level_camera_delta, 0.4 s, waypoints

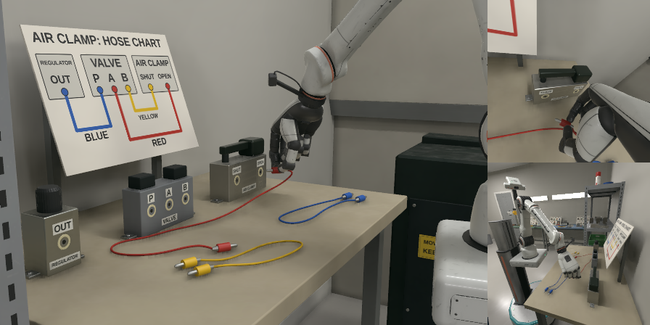R 90 265 1239, -14 97 -20, -26 15 95, 0, tips 25 50 155, 26 79 156, 9 64 89, -15 61 79, -31 60 72. Base. Camera 338, 0 19 98, 100 0 0

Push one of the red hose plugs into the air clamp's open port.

R512507530504531499500t502517492i504483490m500500500r500500500l501500500 B500500500
